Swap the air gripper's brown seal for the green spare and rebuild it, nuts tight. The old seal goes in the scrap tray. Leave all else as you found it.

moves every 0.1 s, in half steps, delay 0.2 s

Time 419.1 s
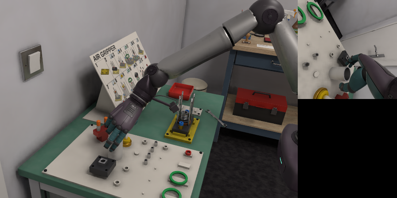C527 R483634428457589517466501406061t515509625i524585626m506584625r490540565l478539559e586538449

R502492500
R502480500
R504460501
R504444502
R502436502
R502442502
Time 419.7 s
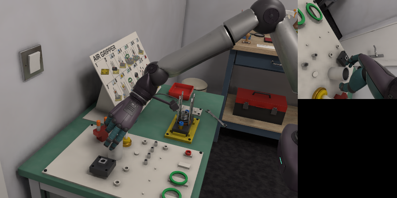C527 R483631428457589517466501406061t515509625i524585626m506584625r490540566l478539559e588536448

R502458500
hold
hold
R502494502
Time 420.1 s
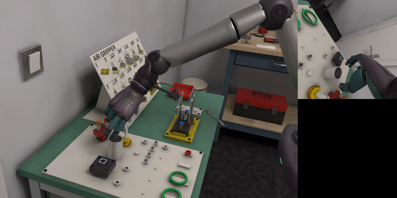C527 R483622428457588517467501406061t515509625i524585626m506584625r490540566l478539559e590533446

hold
hold
hold
Ri500501500
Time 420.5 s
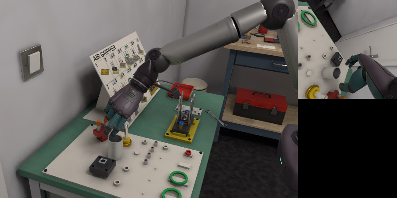C527 R483622428457589517466501406061t515509625i524585626m506584625r490540566l478539559e590533446

Rt500495501i498506501m499490497
Rt500487500i495514500m499468479
Rt500482499i494518498m500462461
Rt500484498i494514497m500473456
Ri496508498m501489470
hold
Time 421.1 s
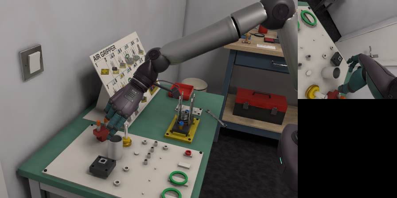C527 R483622428457589517466501406066t515494625i518601625m505548596r490540566l478539559e590533446

Rm500499496
Rm500500498
R509494505502504498500t500511501i500488502
R521486513505510495500
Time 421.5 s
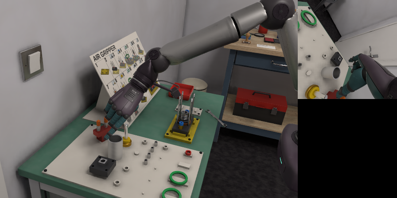C527 R483622428457589517466501406072t515488623i515606624m506543575r490540566l478539559e590533446

R537476523511522489500t500514501i500487501
R558462538518534482500t500512500i500489500
R574450548525546477500t500504500i500496500
R587442558530554472500t500504500i500497500
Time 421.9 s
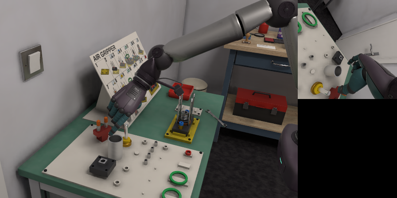C527 R488619431463590525458508410049t515503625i516590626m506543574r490540566l478539559e595529441

R595438565534560470500t500504500i500497500
R598434571536564470500t500510500i500491500m500500498r500500498l501500498
R597440573538564475500t500501500i500499500m501500500r500500501l501500500
R595452575536560485500t500507500i500493500m500500499r500500499l500500499
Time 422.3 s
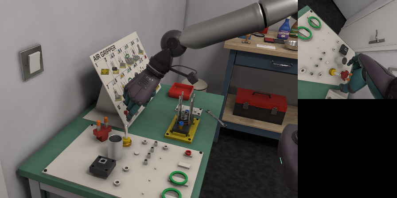C527 R503610441488587547437530429040t515509625i516584626m506543574r490540565l479539559e605522428

R592468572538556501500t500497500i500503500m500500501r500500501l500500501
R590484570542548521500
R584498565546540538500
R577508558544534546500e577486466
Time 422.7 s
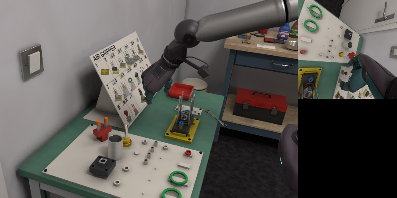C527 R518604453509576564419543460038t515511625i515583626m506543574r490540565l479539559e616519422

R572514554542530548500t500499500
R566518549541526546500
R564518549541524546500e522512426
R564518549539524543500e503524400
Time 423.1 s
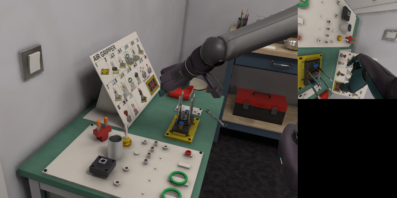C527 R530605464506560580405528486041t515509625i516585626m506543574r490540566l479539559e627517416

R560514548539524543500e487538383
R551510541533520539500e478540392
R540506531526516532500e476538416
R525502521516510520500e481526447
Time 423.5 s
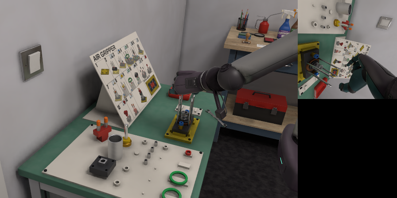C527 R540607471506543590400508503041t515509625i516585626m506543574r490540566l479539559e626522401

hold
R507500507503502504500
hold
hold
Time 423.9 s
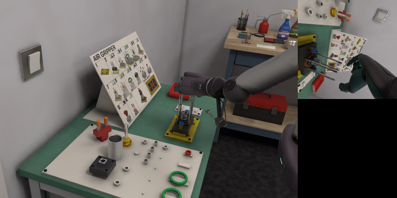C527 R543607474506538592400499507041t515509625i516585626m506543574r490540566l479539559e624525394

hold
hold
R502514502
R502532502
R502552502
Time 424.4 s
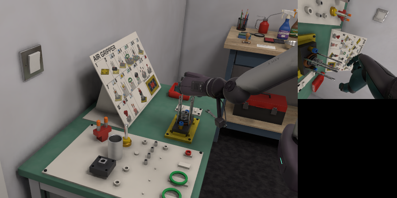C527 R543608474506537593400498507041t515509625i516585626m506543574r490540566l479539559e623525393

R502566502
R502576502
R504580502
R504582501
